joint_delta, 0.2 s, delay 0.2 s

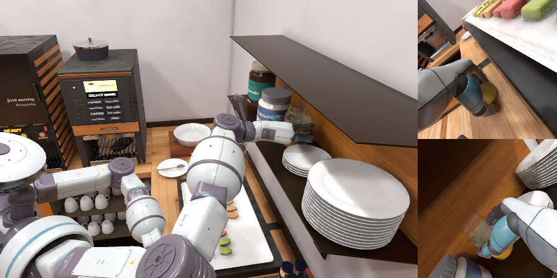R joints 10 118 26 105 42 -72 164, 726 -613 684, 98 -13 -17, -13 -99 0, 78, tips 22 10 155, 30 108 156, 6 110 154. L joints 100 -14 -103 103 65 -115 156, 419 -279 20, 0 0 -100, -77 -64 0, 67, tips 22 -18 154, 30 -104 155, 6 -107 154. Torso joints 509. Camera -111 -856 1110, 70 50 -51, 58 -81 1

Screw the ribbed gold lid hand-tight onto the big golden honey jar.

R501499499501499499499508t500492499i500506499m500503500 L500500500500500501500482t500492498i500509499m500508500
